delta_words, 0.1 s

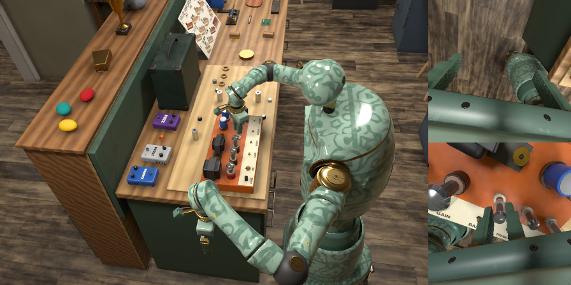R 9 1153 1147, 0 100 0, -48 0 88, 19. L -95 1036 576, 0 100 0, 18 0 98, 110. Base. Camera 2079, -6 73 68, 100 8 0

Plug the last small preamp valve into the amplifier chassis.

R left 1 down 2 close 10 L right 0 B500500500
